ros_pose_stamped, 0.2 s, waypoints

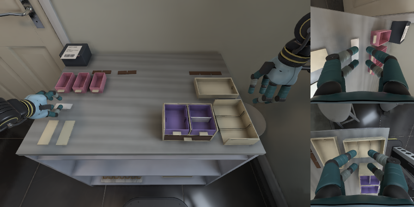R 435 -337 168, -1 1 -100, -100 4 1, 24, tips 19 -20 131, 19 20 131, -19 20 131, -19 -20 131. L 496 410 50, 71 0 -70, 70 0 71, 16, tips 19 16 131, 19 -16 131, -19 -16 131, -19 16 131. Base. Head 0 53. Camera 127 0 530, 60 0 -80, 0 -100 0
right_pose: {position: {x: 0.4354, y: -0.3367, z: 0.1676}, orientation: {x: -0.693, y: 0.721, z: 0.004, w: 0.000}}
right_gripper: {position: 0.0239}
right_thumb: {thumb_x: 0.0186, thumb_y: -0.0201, thumb_z: 0.1307}
right_index: {index_x: 0.0186, index_y: 0.0201, index_z: 0.1311}
right_middle: {middle_x: -0.0186, middle_y: 0.0202, middle_z: 0.1310}
right_ring: {ring_x: -0.0186, ring_y: -0.0196, ring_z: 0.1309}
left_pose: {position: {x: 0.4955, y: 0.4099, z: 0.0500}, orientation: {x: 0.652, y: 0.653, z: 0.272, w: 0.272}}
left_gripper: {position: 0.0161}
left_thumb: {thumb_x: 0.0186, thumb_y: 0.0161, thumb_z: 0.1309}
left_index: {index_x: 0.0186, index_y: -0.0162, index_z: 0.1305}
left_middle: {middle_x: -0.0186, middle_y: -0.0164, middle_z: 0.1308}
left_ring: {ring_x: -0.0186, ring_y: 0.0160, ring_z: 0.1306}
base: {forward: 0.0000, left: 0.0000, turn_left: 0.000}
head: {pan: -0.001, tilt: 0.920}

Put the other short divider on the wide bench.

right_pose: {position: {x: 0.4351, y: -0.3369, z: 0.1675}, orientation: {x: -0.693, y: 0.721, z: 0.004, w: 0.001}}
right_thumb: {thumb_x: 0.0186, thumb_y: -0.0210, thumb_z: 0.1307}
right_index: {index_x: 0.0186, index_y: 0.0206, index_z: 0.1306}
right_middle: {middle_x: -0.0186, middle_y: 0.0205, middle_z: 0.1309}
right_ring: {ring_x: -0.0186, ring_y: -0.0198, ring_z: 0.1310}
left_pose: {position: {x: 0.4813, y: 0.4101, z: 0.0624}, orientation: {x: 0.652, y: 0.653, z: 0.272, w: 0.272}}
left_gripper: {position: 0.0162}
left_thumb: {thumb_x: 0.0185, thumb_y: 0.0160, thumb_z: 0.1310}
left_index: {index_x: 0.0186, index_y: -0.0163, index_z: 0.1304}
left_middle: {middle_x: -0.0186, middle_y: -0.0174, middle_z: 0.1308}
left_ring: {ring_x: -0.0186, ring_y: 0.0163, ring_z: 0.1306}
base: {forward: -0.0001, left: 0.0001, turn_left: 0.000}
